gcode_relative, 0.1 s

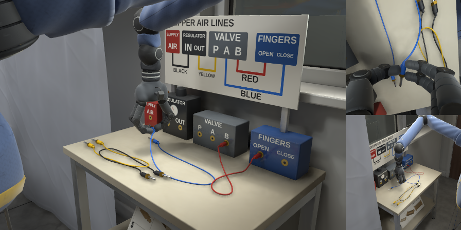R 697 -141 79, -1 0 -100, -74 67 0, 8, tips 0 -17 158, 15 13 160, -15 14 160. Camera -191 -627 447, 87 40 -29, 42 -91 -1

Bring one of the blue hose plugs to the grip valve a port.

G91 G1 X-2.3 Y-17.5 Z-0.3 A-0.2 B0.5 C-9.5 S0.0
M100 (thumb) 0.0 1.1 -0.9
M100 (middle) 0.0 -1.1 -0.6
